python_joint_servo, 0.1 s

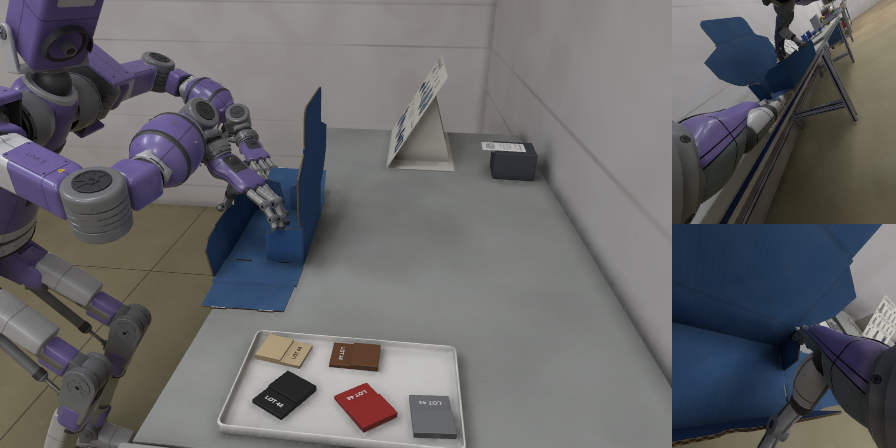R joints 113 28 -73 115 41 -113 96, 545 -74 846, 6 -2 -100, 90 -44 6, 96, tips 15 -36 106, 21 130 107, 5 131 108, -12 131 104. L joints 87 93 -74 112 141 -31 -75, 449 304 763, 19 -24 -95, -57 77 -31, 29, tips 56 -104 75, 27 -143 97, 5 -153 103, -18 -145 97. Torso joints 261. Base. Camera 849 -1053 1300, -13 90 -41, 99 14 1
right.servo_j([1.967, 0.486, -1.282, 2.001, 0.720, -1.980, 1.682])
right.gripper.move(0.096)
right.move_thumb(0.015, -0.036, 0.106)
right.move_index(0.021, 0.130, 0.107)
right.move_middle(0.005, 0.131, 0.108)
right.move_ring(-0.012, 0.131, 0.104)
left.servo_j([1.517, 1.629, -1.286, 1.956, 2.467, -0.548, -1.307])
left.gripper.move(0.029)
left.move_thumb(0.056, -0.104, 0.075)
left.move_index(0.027, -0.143, 0.097)
left.move_middle(0.005, -0.153, 0.103)
left.move_ring(-0.018, -0.145, 0.097)
torso.move(0.261)
base.move(0.000, 0.000, 0.000)

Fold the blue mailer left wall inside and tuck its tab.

right.servo_j([1.958, 0.489, -1.282, 1.991, 0.729, -1.968, 1.677])
right.move_thumb(0.015, -0.035, 0.107)
right.move_index(0.021, 0.130, 0.106)
right.move_middle(0.005, 0.123, 0.112)
left.servo_j([1.579, 1.552, -1.181, 1.866, 2.386, -0.744, -1.205])
left.gripper.move(0.030)
left.move_thumb(0.055, -0.103, 0.074)
left.move_index(0.026, -0.143, 0.097)
left.move_middle(0.004, -0.153, 0.102)
